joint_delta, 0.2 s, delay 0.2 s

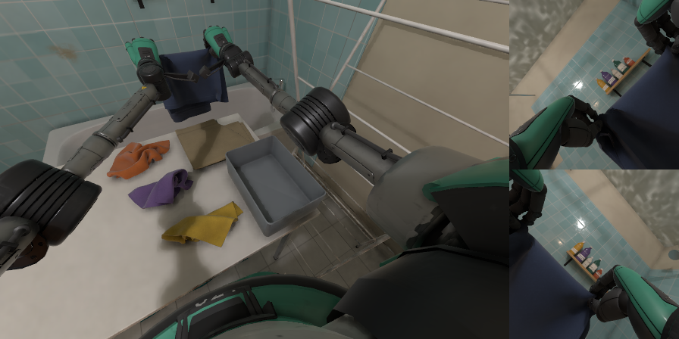R joints 74 4 -34 25 17 2 7, 853 -135 324, 84 5 -54, 52 23 82, 0, tips 14 42 123, 21 54 126, 4 53 128, -13 47 122, -27 49 109. L joints 70 1 -52 42 -41 -40 76, 813 71 318, 80 22 -56, -58 5 -81, 0, tips 26 -53 119, 23 -66 126, 6 -42 121, -12 -51 121, -28 -52 109. Torso joints 315. Base. Head -20 49. Camera 99 -27 564, 57 -23 -79, -34 -94 2

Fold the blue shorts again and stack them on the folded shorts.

R436533512606493438497500t507537477i497474487m501482490r500501500l500500500 L461517506553526479466500t496474482i496527489m499503498l500500500 B500500500
